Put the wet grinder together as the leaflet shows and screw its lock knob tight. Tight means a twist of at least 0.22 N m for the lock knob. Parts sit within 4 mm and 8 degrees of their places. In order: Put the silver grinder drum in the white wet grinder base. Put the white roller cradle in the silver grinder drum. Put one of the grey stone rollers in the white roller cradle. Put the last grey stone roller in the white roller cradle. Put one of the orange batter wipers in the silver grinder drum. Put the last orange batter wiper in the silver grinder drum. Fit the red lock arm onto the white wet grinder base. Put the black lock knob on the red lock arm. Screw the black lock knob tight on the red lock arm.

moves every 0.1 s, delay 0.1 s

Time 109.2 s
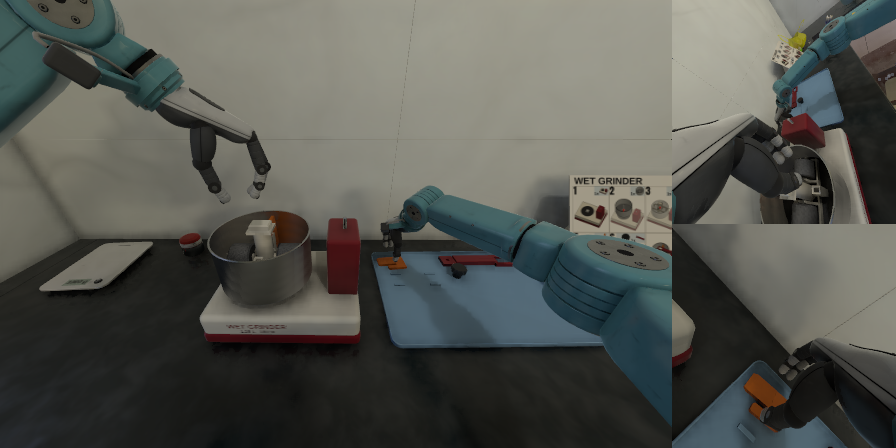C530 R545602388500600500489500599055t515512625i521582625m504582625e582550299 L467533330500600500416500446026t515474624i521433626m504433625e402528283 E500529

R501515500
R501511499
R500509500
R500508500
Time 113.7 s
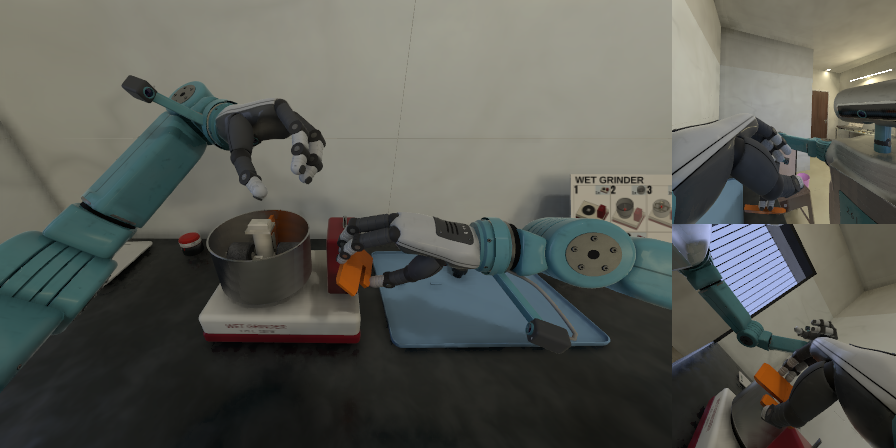C530 R511550307429566524432427500048t515515625i521577626m504578626e627547269 L489520307531554422411545495034t515478624i521429626m504429625e422547297 E500529

R476458469506478514500
R478461471505480512500
R481468477504484510500
R484477482503488508500e472516520
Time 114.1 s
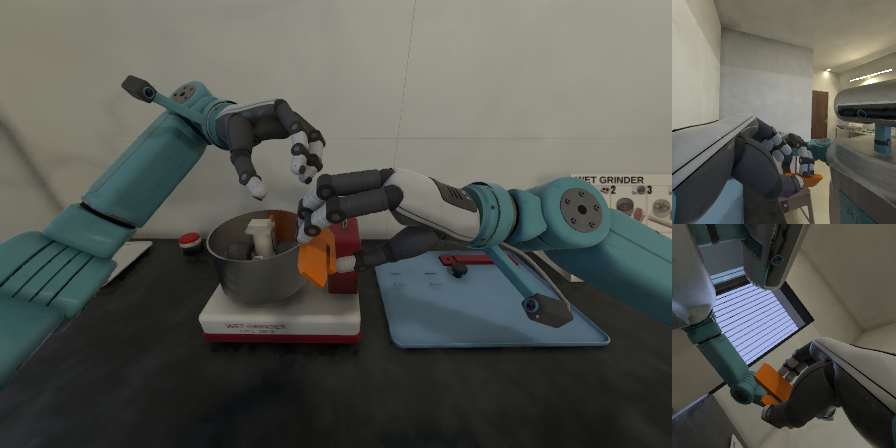C530 R501532294414551504450417475048t515515625i521577626m504578626e617558279 L489520307531554422411545495034t515478624i521429626m504429625e422547296 E500529

R489486489502492505500
R493493494501495503500
R497497497500497502500
hold
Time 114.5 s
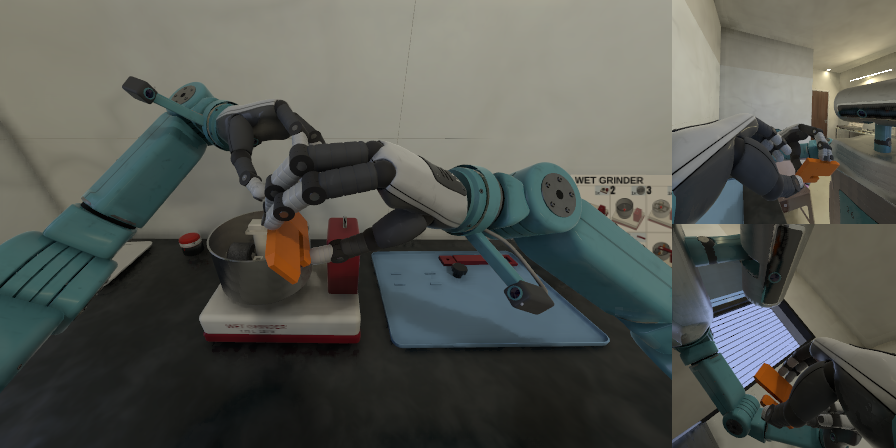C530 R497526289411545496459415468048t515515625i521577626m504578626e608563286 L489520307531554422411545495034t515478624i521429626m504429625e422548297 E500529

hold
L504506492500501499500t500497500i500503500m500503500e499512500
L507513484t501495499i500503499m500502499e498523499
L507514483t501487497i500508498m500504498e499525498
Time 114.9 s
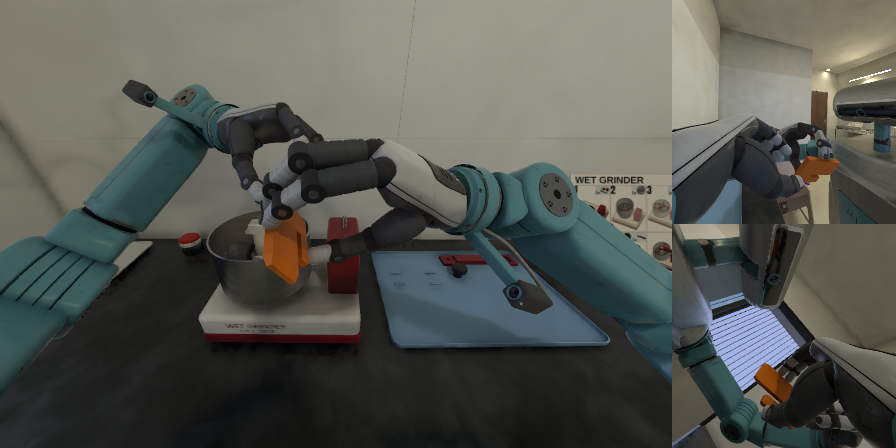C530 R497526289411544495459414468048t515515625i521577626m504578626e607563286 L490522305531554422411545496031t515476624i521430626m504430625e422549296 E500529

R499500500 L505510486499500499500t500498500i500502500m500501500
L505508489t500492498i500506499m500503499
L503507492t499505501i500498501m500500501
L502504494t500498500i500502500m500501500
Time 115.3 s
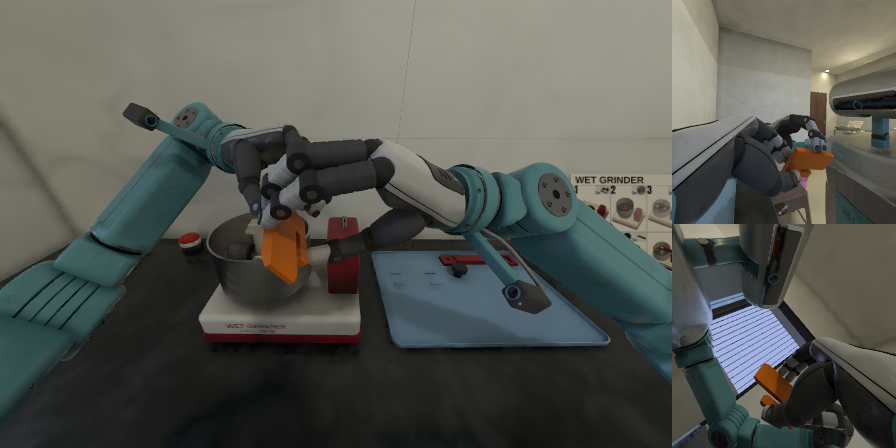C530 R497526289411544495459414468048t515515625i521577626m504578626e607563286 L493526299532553422411546496019t515468623i521436624m504433624e421557295 E500529

L501502496t500506502i500497501m500499501
L501501498
hold
hold
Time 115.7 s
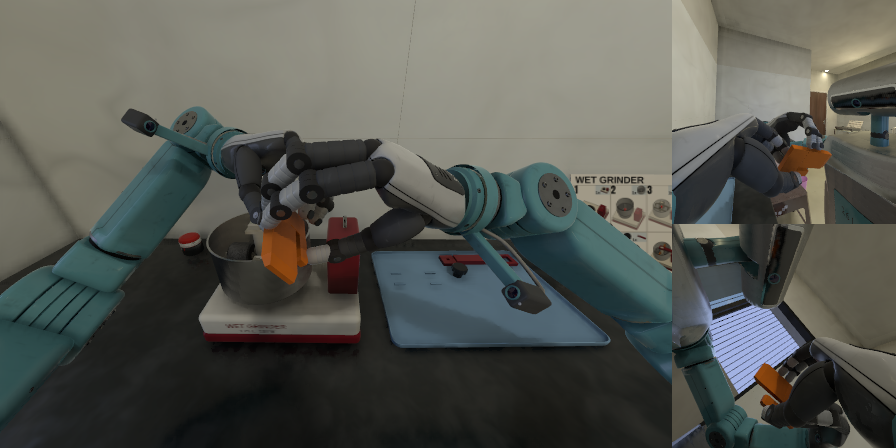C530 R497526289411544495459414468048t515515625i521577626m504578626e607563286 L493527298532553422411546496026t515473625i521433625m504432625e420559295 E500529

hold
Lt500493500i500505500m500505500
hold
Li500505500m500505500
Lt500494500i500505500m500505500
Lt500495500i500505500m500505500
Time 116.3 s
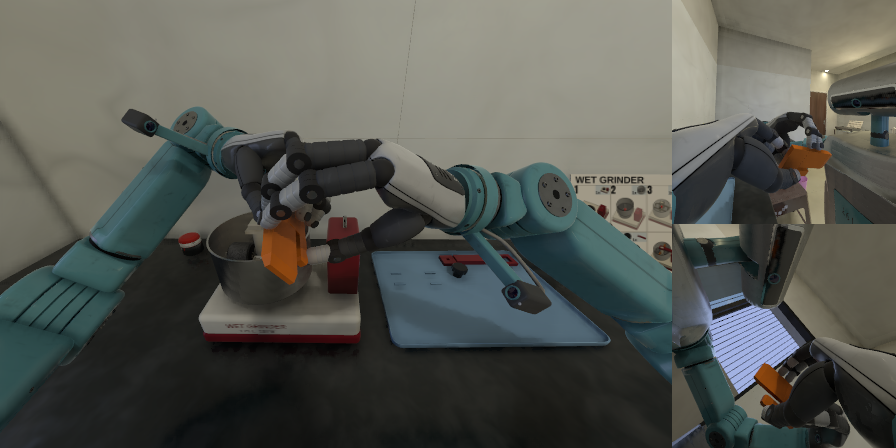C530 R497526289411544495459414468048t515515625i521577626m504578626e607563286 L493527298532553422411546496015t515468625i521438625m504437625e420559295 E500529

Lt500495500i500505500m500505500
Lt500495500i500506500m500505500
Lt500498500i500501500m500505500
Lt500498499i500502499m500501500
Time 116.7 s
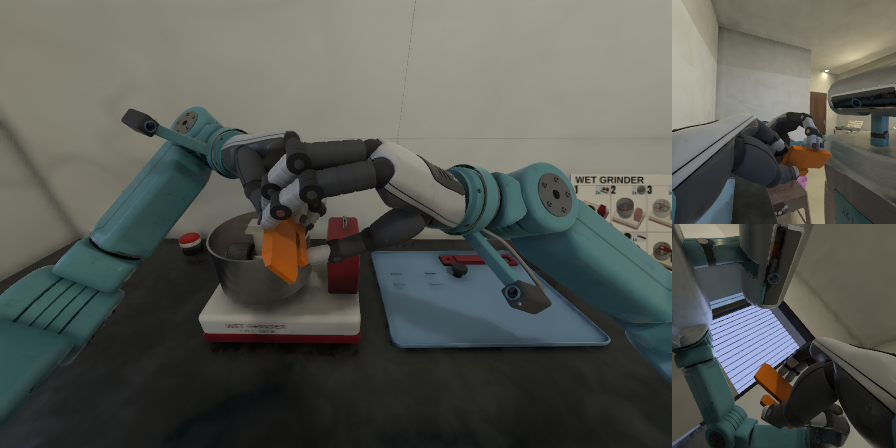C530 R497526289411544495459414468048t515515625i521577626m504577626e607563286 L493527298532553422411546496006t515463625i521443626m504442626e420559295 E500529

Lt501487495i500508497m501503498
Lt502477490i499514494m501505496
Lt503471487i499518492m501509495
Lt503473488i498518492
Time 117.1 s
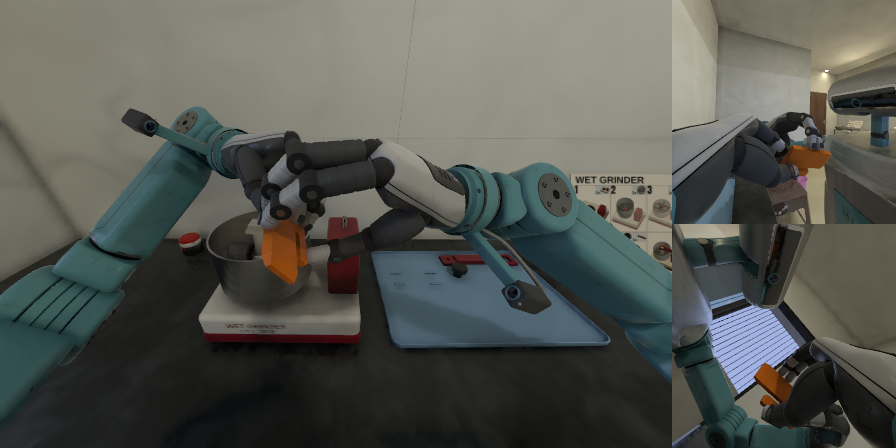C530 R497526289411544495459414468047t515515625i521577626m504577626e607563286 L493527298532553422411546496003t516461624i521444626m504443625e420559295 E500529

hold
Rt500505499i501496499m500497499
Rt500503500i500498500m500499500
R500500500t500501500i500501500m500501500
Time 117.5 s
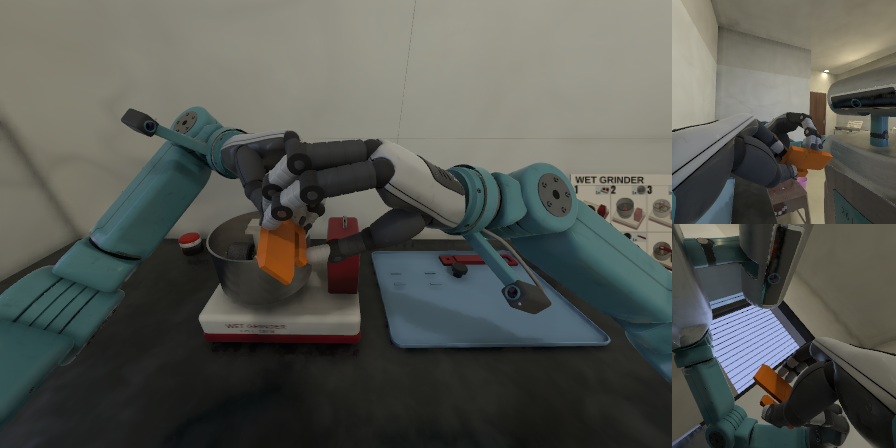C530 R497526289411544495459414468046t515515625i521576625m504576625e607563286 L493527298532553421411546496002t514461624i518444625m505443625e420559295 E500529

R501501500t500499500i499503500m500502500
R501501501t500498500i500504500m500503500
Rt500497500i500504500m500503500
Rt500497500i500503500m500504500
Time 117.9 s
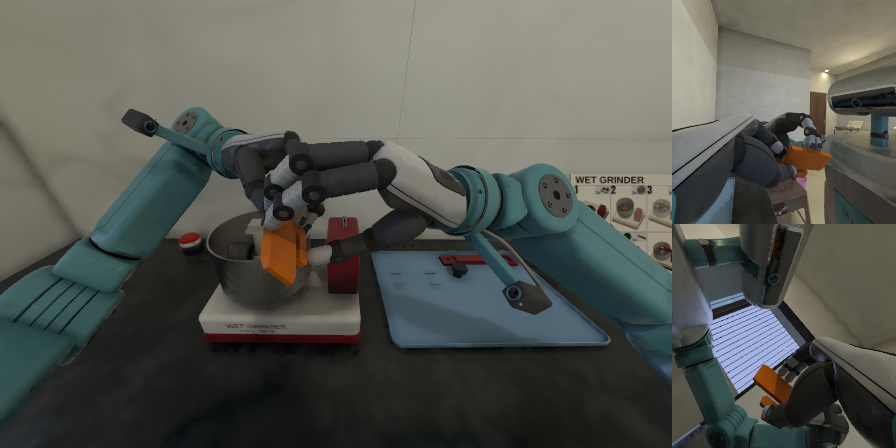C530 R497526289411544495459414468049t515514625i520578625m504578625e607564286 L493527298532553421411546496002t514461624i517444625m505444625e420559295 E500529

R505497501t500493500i500508500m500508500
R513493501
R525495505500503497500t500496500e514501489 L497500504504499501500
R537503511499506492500m500501500 L492500510510498503500
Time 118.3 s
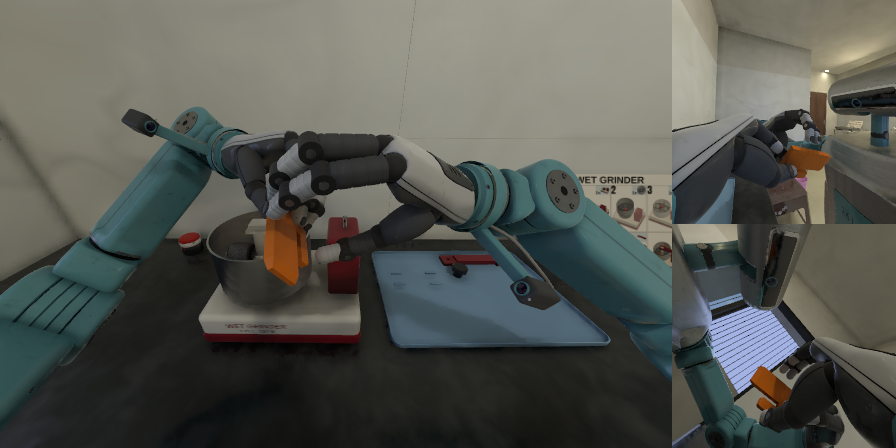C530 R500525290411544495459414468062t515508625i521585626m504585625e608564285 L493527298532553422411546496002t514461624i517444625m505444625e420559295 E500529

R543514517497511487500 L487501516517496506500
R543524521496514482500 L483503521522495508500
R540529523496516480500 L479504523525495509500
R538531524496517479500 L478505524526494509500
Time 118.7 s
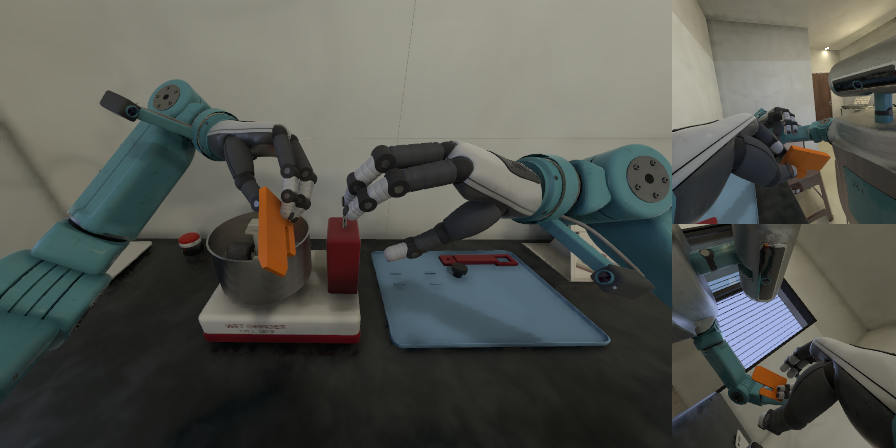C530 R517531297420560506441423478064t514507625i521587625m504586625e621560274 L488528305531572437408540501002t514461624i517444625m505444625e418551295 E500529

R538532524495517479500e521479473 L479505524526494509500
R539534526493517479500e515482478 L480506524526494509500e487481494
R539536528492517480500 L480508524527495509500e485485492
R537537527491517480500 L480509523527495508500i502519492
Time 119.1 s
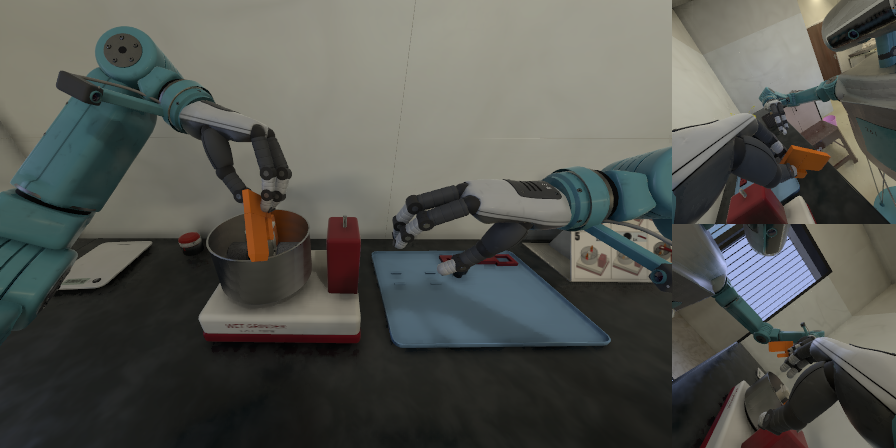C530 R534545308445581518418444501064t514507625i521587625m504586625e631552263 L479532316523593471403526505002t514461624i517444625m505444625e414542293 E500529

R535536526490517481500 L480510522526494509500
R535535526489517482500 L480512522525494509500
R534535525489516483500 L483513519523495509500
R531533523489515484500 L487513515520496508500
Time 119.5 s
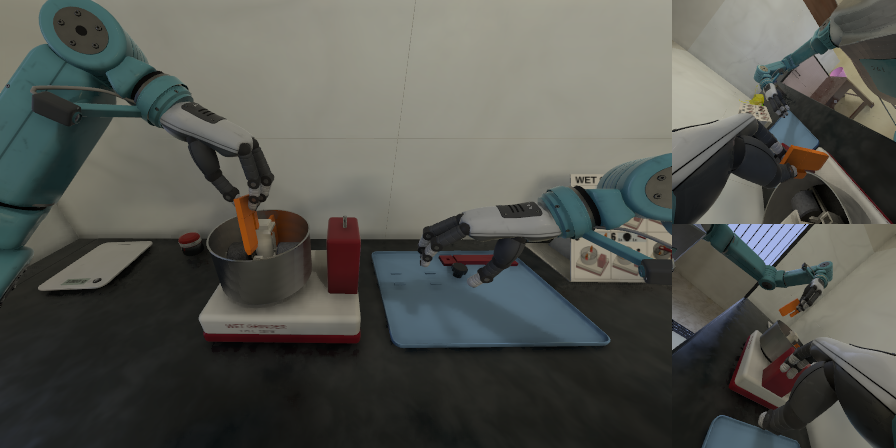C530 R551562319473595514409470530064t515507625i521587625m504586625e632550260 L469536327511599510401511504002t514461624i516444625m504444625e407541289 E500529

R527529520490513486500 L491510511515496506500
R522524517492510489500 L494507507509497504500
R517517512495507492500 L497504503505499502500
R512510508497505495500
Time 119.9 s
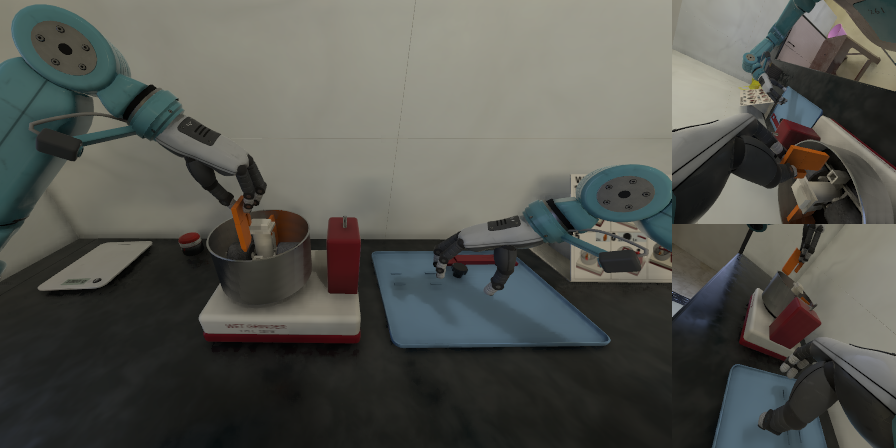C530 R563575328495600503413494549064t514507625i521587625m504586625e630550264 L464541333500595532400501500002t514461624i516444625m504444625e402543287 E500529

R507505504498503497500
Li503520491
hold
hold
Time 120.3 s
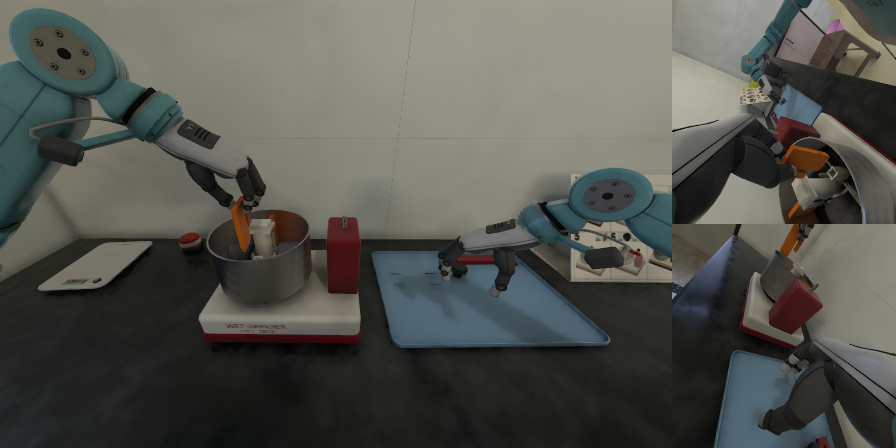C530 R567578330500600499416500554064t515507625i521587625m504586625e629551265 L464541334500594534400500500002t514461624i518444625m505444625e402543286 E500529

L500513501498503501500i499516493
L500526502496506502500i498514494
L500530503496505501500
L501527502
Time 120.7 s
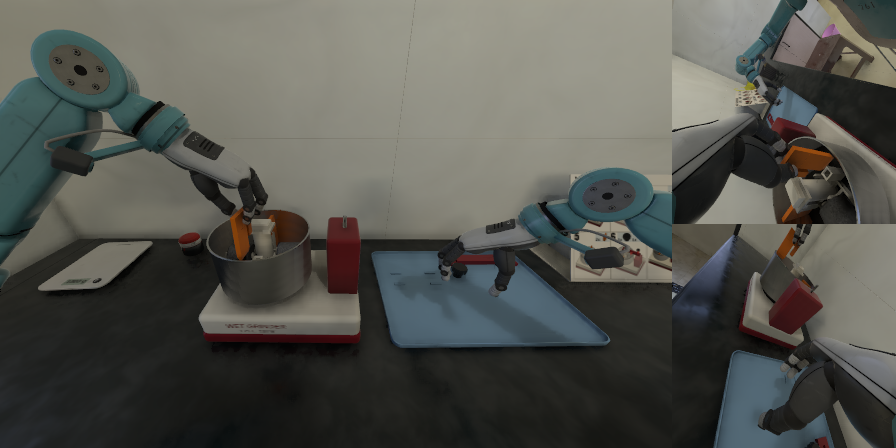C530 R567578330500600500416500554064t515507625i521587625m504586625e629551265 L464546334500595531400499504002t515461624i522445625m505444625e402546287 E500529

L501522500
L500518499t504473488i498516493
L500512500
L500508500
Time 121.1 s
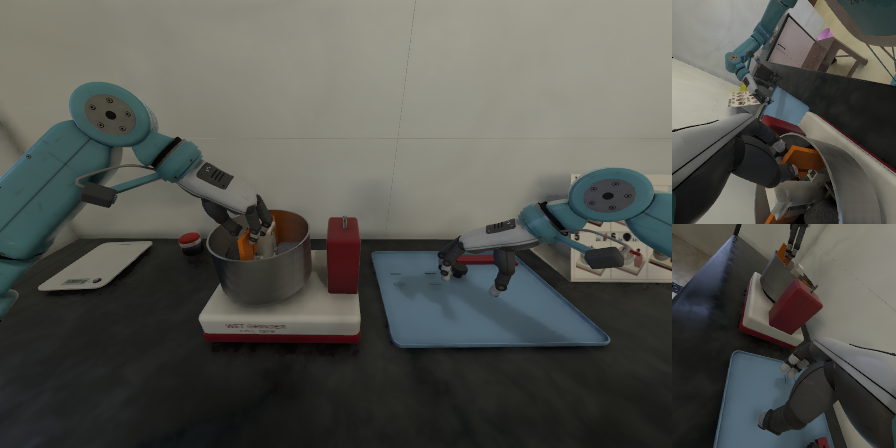C530 R567578330500600500416500554064t515507625i521587625m504586625e629551265 L465556334501595530400499506002t515461624i521445625m505444625e400552285 E500529

hold
Lt505474488i500517492
hold
hold
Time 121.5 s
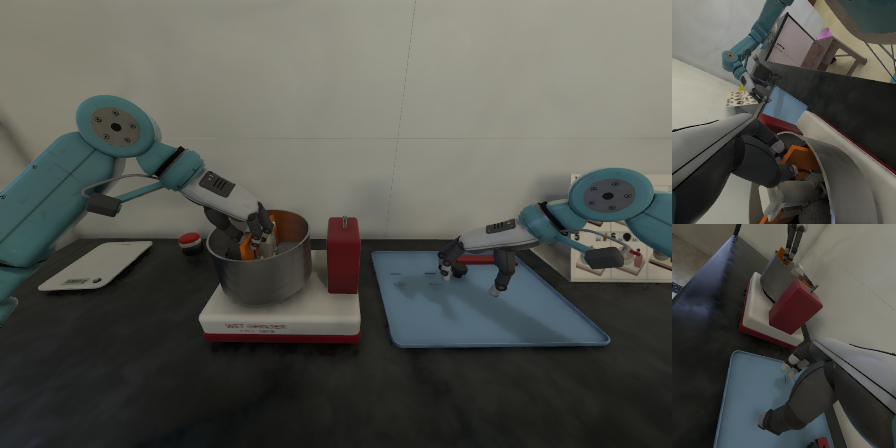C530 R567578330500600500416500554064t515507625i521587625m504586625e629551265 L465558334501595530400499506002t515461624i520444625m505444625e400553285 E500529

L500501500
L500504500e497499498
L500506500
L500506500
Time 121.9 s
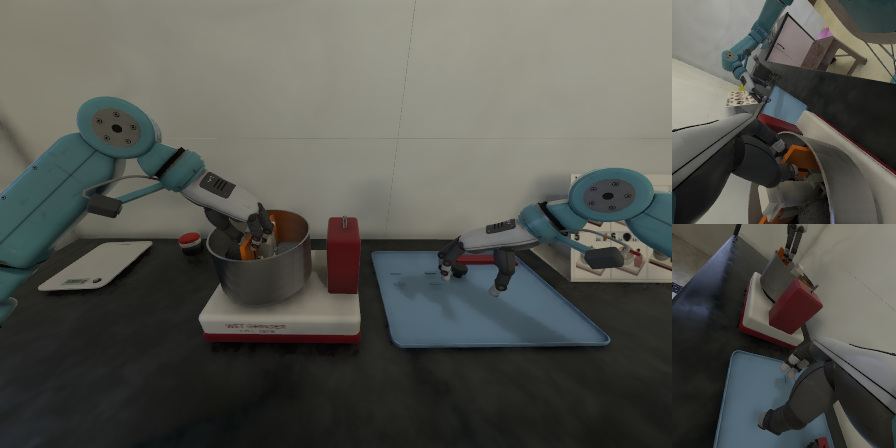C530 R567578330500600500416500554064t515507625i521587625m504586625e629551265 L465559334501595530400499506002t516461624i521444625m505444625e399553284 E500529

L500506500
L500506500
L500507500
L500507500
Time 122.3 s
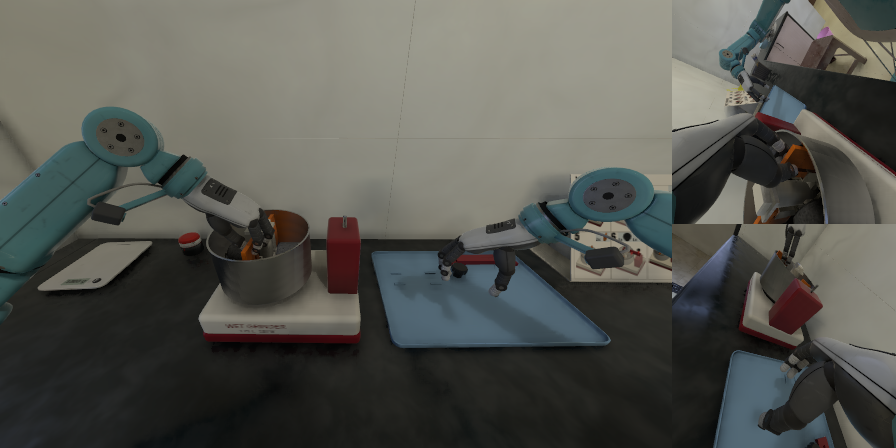C530 R567578330500600500416500554064t515507625i521587625m504586625e629551265 L465562334501595530400499506002t516461624i521444625m505444625e398554284 E500529

L500506500
L500506500
L500506500
L500506500
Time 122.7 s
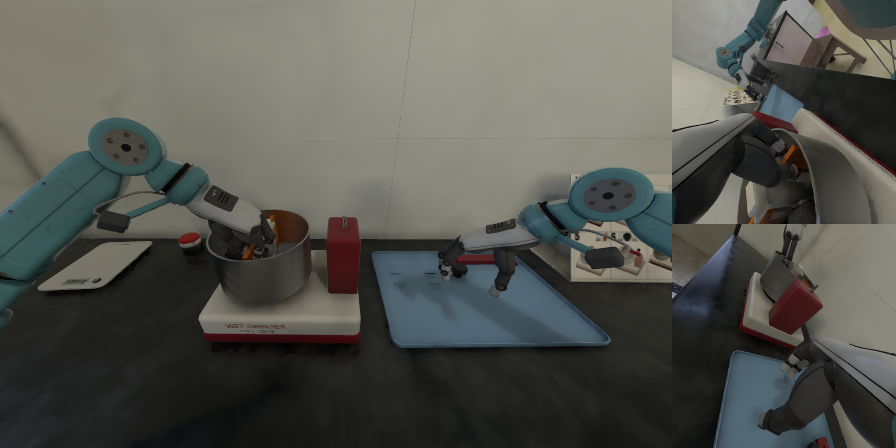C530 R567578330500600500416500554064t515507625i521587625m504586625e629551265 L465564334501595530400499506002t516461624i521444625m505444625e398556283 E500529

L501506500
L501506500
L500504499
hold
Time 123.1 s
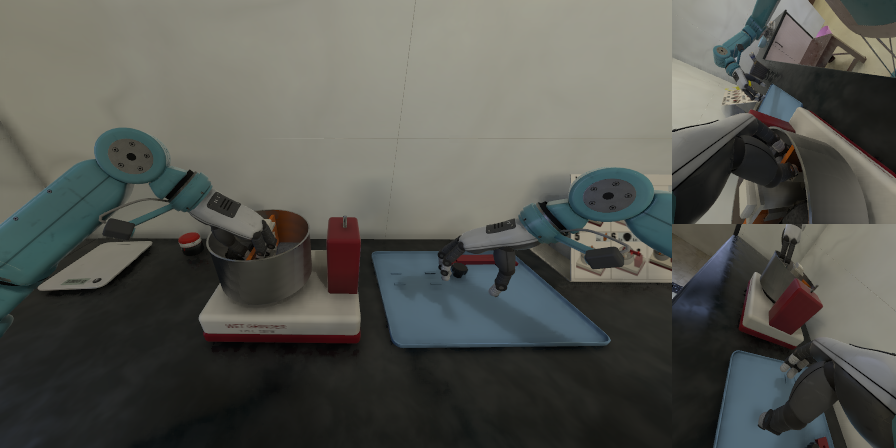C530 R567578330500600500416500554064t515507625i521587625m504586625e629551265 L465567334501595530400499506002t516461624i521444625m505444625e398557283 E500529

L500501501
hold
L500501500
hold
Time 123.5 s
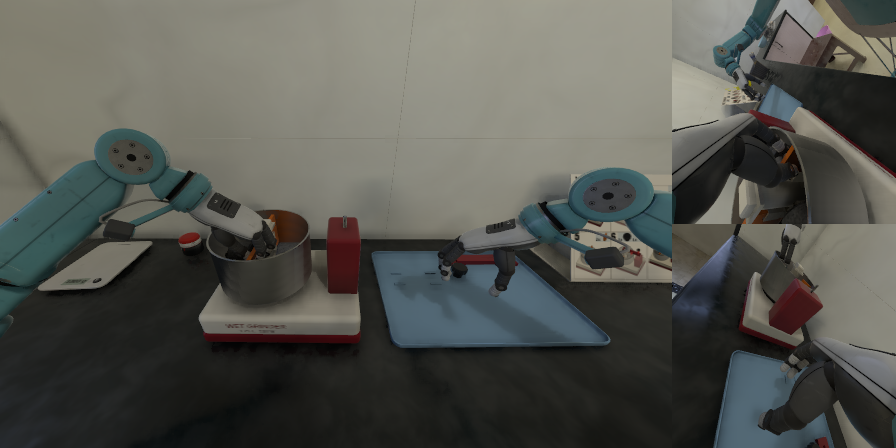C530 R567578330500600500416500554064t515507625i521587625m504586625e629551265 L465567334501595530400499506002t516461624i521444625m505444625e397557283 E500529

hold
hold
Rt501504500i501495500m500494500 L499501500499500500500t502486495i500509497m500504498
Rt501510500i501489500m500489500 Lt500499500i500501500m500501500
Rt500511500i500489500 L499500500t500501500i500499500m500499500
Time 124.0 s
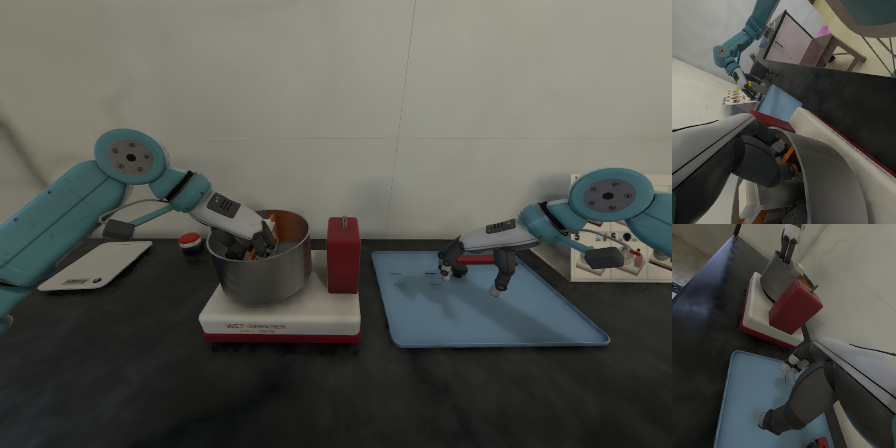C530 R567578330500600500416500554063t515508625i521586625m504585625e629551265 L465567334501595530400499506002t516461624i521444625m505444625e397557283 E500529

Ri500495500m500495500 Lt500501500i499499500m500498500
Rt500503500i500497500m500498500 Lt500501500i500498500m500497500
R502500501500501500500t500500499 L500497500t500502500i500497500m500497500
R509503506499506501500t500502499i500496499m500497499 L500488499t500510499i500491499m500492500
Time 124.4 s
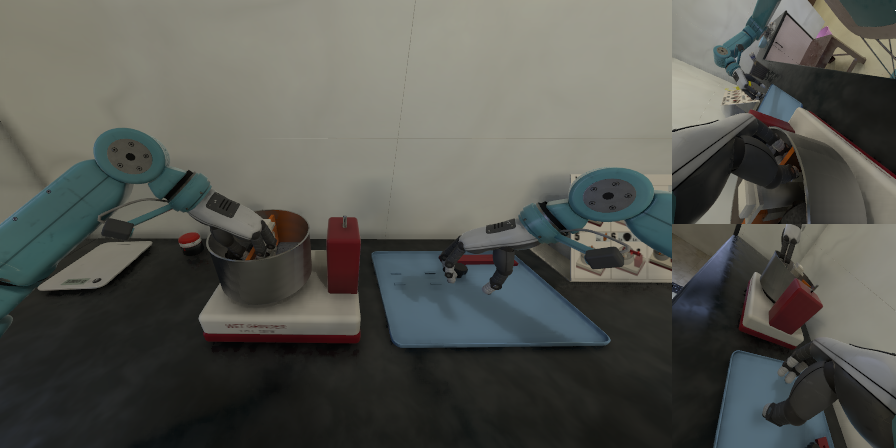C530 R567578330500600500416500554043t515518625i521576626m504576625e629551265 L465567334501596529400499506007t515464625i521442626m505441625e397557283 E500529

R520507512499512502500t500501500i500499500m500499500 L501477498500499500500i500491499m500492500
R532511519498519502500 L502466494498494500500t500508500i500494500
R542513524497524503500 L503459487495489499500
R546513526498527504500i500501500 L503462478491482499500
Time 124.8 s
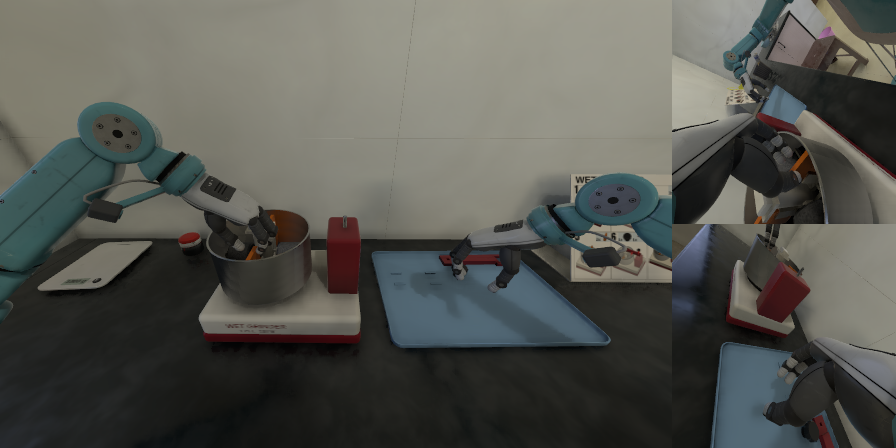C530 R575580335498600498426500567041t515519624i521574625m504574625e631551262 L465558333500596528400499502024t515472624i521433625m505433625e399552284 E500529

R546514525498527504500 L502467471489477498500
R546514525498527503500 L502470467488475497500
R546514525499527503500 L502471468489476496500
R545515524499527504500 L503475472490479496500
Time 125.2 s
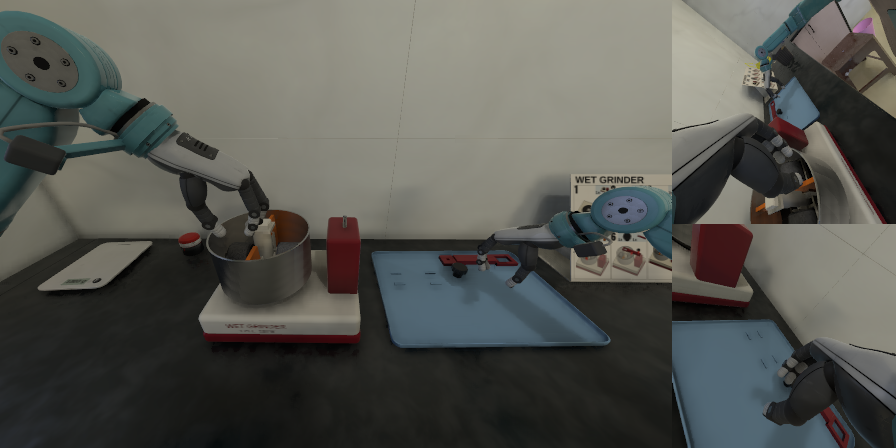C530 R594586346490599496457499590041t515519625i521575625m504575625e632553260 L466543321496599513404500472026t515474625i521433626m505433625e398543284 E500529

R545516524499527504500e498501503 L504479477492483496500
R544515524500527503500e496500507 L503486484494488498500
R541513524500525503500e495502510 L502491491496493499500
R535511520500521503500e494503511 L501496496498497499500e499495498
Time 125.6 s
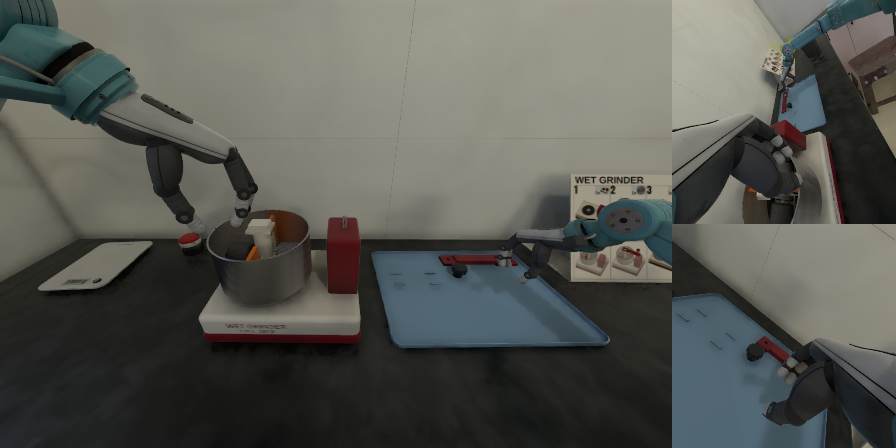C530 R613593357483599500496500600041t515519625i521575625m504575625e631554262 L467534311499600502414500448026t515474625i521433626m505433625e398536283 E500529

R528510516500517502500 Lm499500500
R518505510501512501500
R511503505501507500500
R505502503
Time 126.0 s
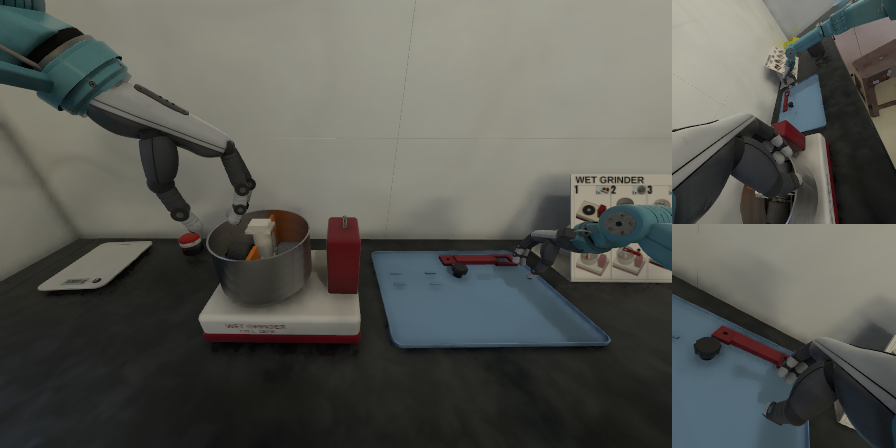C530 R625596363480598504521500598041t515519625i521575625m504575625e629555266 L468533309500600500416500446026t515474625i521433626m504433625e398534282 E500529

R501501502500501500500
hold
hold
B500499501
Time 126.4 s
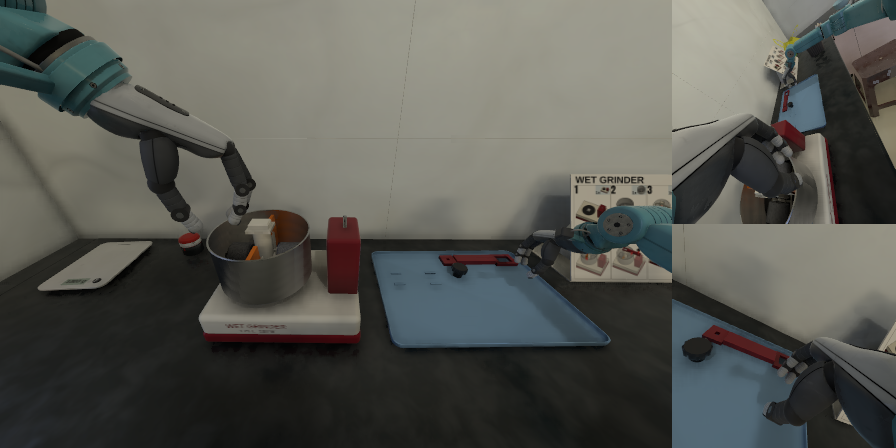C530 R627597364480598505524500597041t515519625i521575625m504575625e628555266 L468533309500600500416500446026t515474625i521433626m504433625e397534282 E500529

B499492508
B498478521
B497463535
B496452546
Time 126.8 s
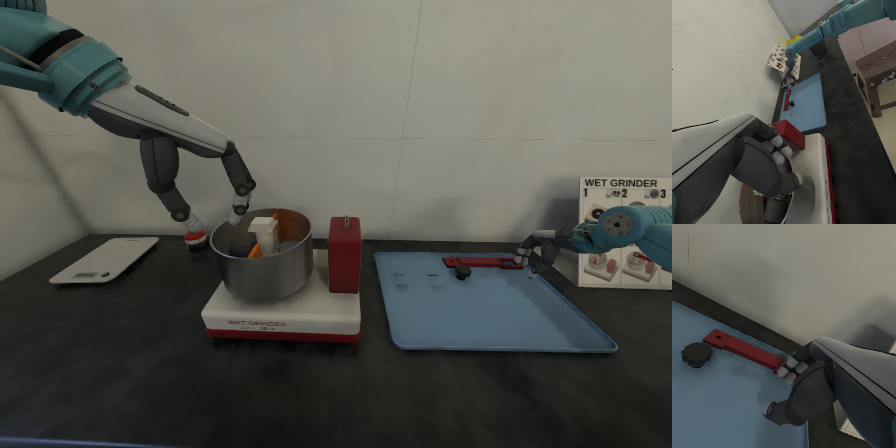C530 R627596364480598505524500597041t515519625i521575625m504575625e628555264 L468533309500600500416500446026t515474625i521433626m504433625e397534284 E500529

B496446552
B496444553
B496448549
B497458540
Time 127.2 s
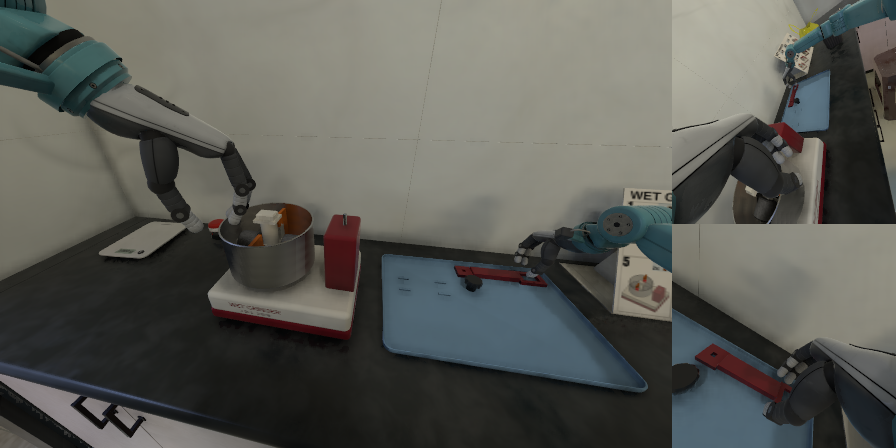C530 R626597364480598505524500597041t515519625i521575625m504575625e626555264 L467533309500600500416500446026t515474625i521433626m504433625e396534284 E500529

B498471528
R498499500 B499486514
hold
hold
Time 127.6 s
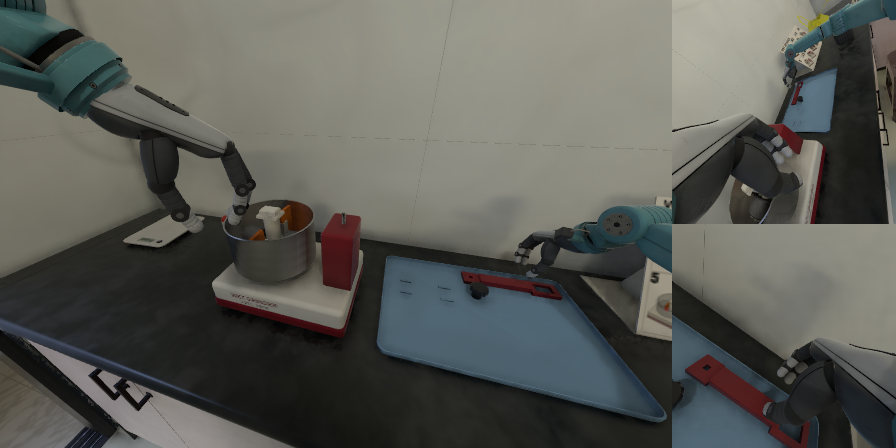C530 R626597364480598505524500597041t515519625i521575625m504575625e628555266 L467533309500600500416500446026t515474625i521433626m504433625e397534282 E500529

hold
hold
hold
hold
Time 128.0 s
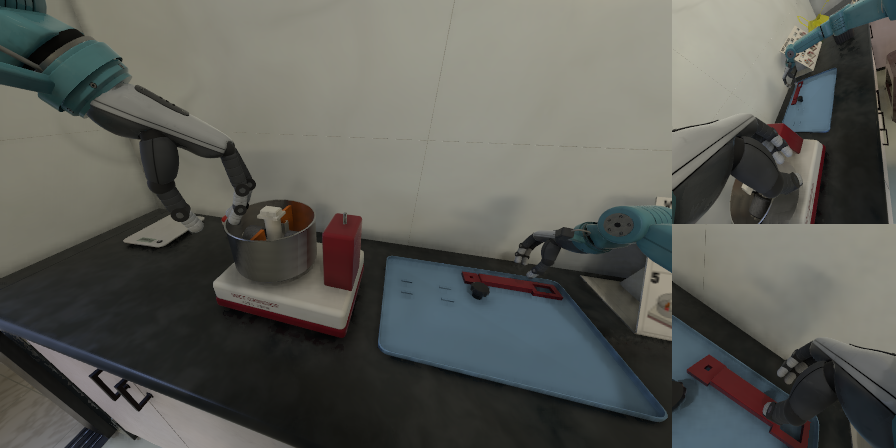C530 R627597364480598505524500597041t515519625i521575625m504575625e628555266 L467533309500600500416500446026t515474625i521433626m504433625e397534282 E500529

R502513497
R504525495500501500500
R504527495
R502522497
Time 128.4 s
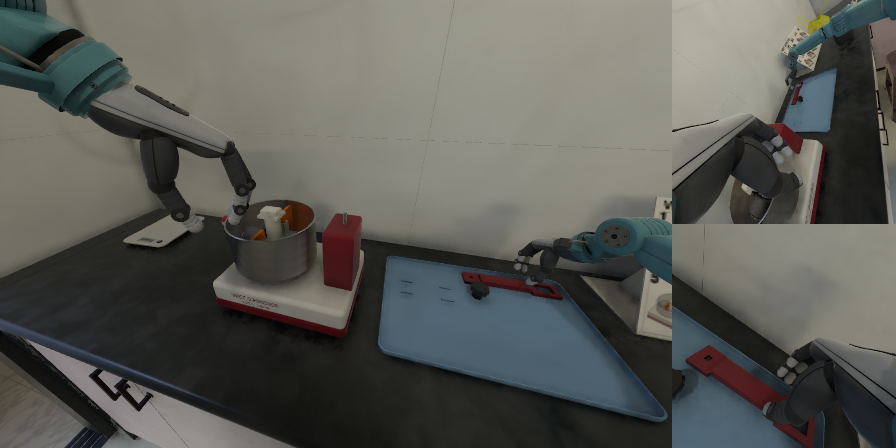C530 R627603363480598505525500597041t515519625i521575625m504575625e629557265 L468533309500600500416500446026t515474625i521433626m504433625e397534282 E500529

R500517499
R500513499
R500508500
R501505500
